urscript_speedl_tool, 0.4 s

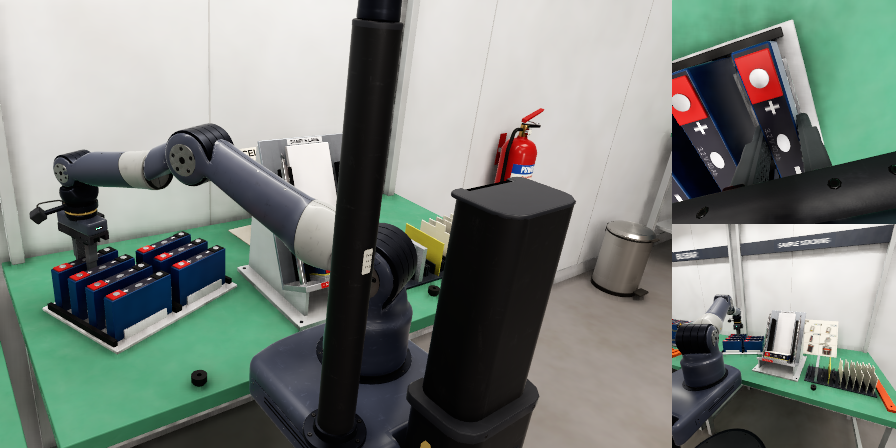R -503 613 1085, 0 100 0, -84 0 54, 27. Base. Camera 704, 3 40 92, 100 -8 0

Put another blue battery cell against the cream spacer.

speedl(in_tool([-0.001, 0.003, -0.039, 0.00, 0.00, 0.00]), a=5)
rq_move(255)
set_base([0.000, 0.000, 0.000])
